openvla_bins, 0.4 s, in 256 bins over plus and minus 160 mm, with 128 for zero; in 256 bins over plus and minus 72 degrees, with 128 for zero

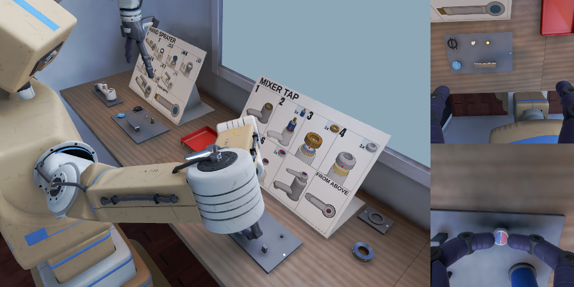R 65 224 780, 0 79 62, -64 -48 61, 13, tips 0 -16 130, 0 13 130. L -249 -252 982, -1 79 62, 64 48 -61, 126, tips 0 75 146, 0 -74 147. Base. Camera 677, 0 -79 -62

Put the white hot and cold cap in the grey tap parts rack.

128 129 129 128 128 128 0 128 128 128 128 128 128 128 128 128 128 128 128 255 128 128 128 128 128 128 128 128 128
